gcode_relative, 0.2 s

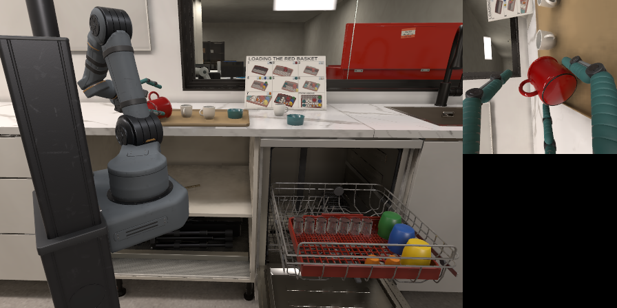R 308 523 781, 85 43 -31, 15 -76 -64, 117. Base. Camera -113 -624 958, 55 77 -33, 81 -58 0

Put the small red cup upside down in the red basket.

G91 G1 X7.2 Y4.2 Z-7.7 A-0.2 B0.0 C-0.1 S116.5
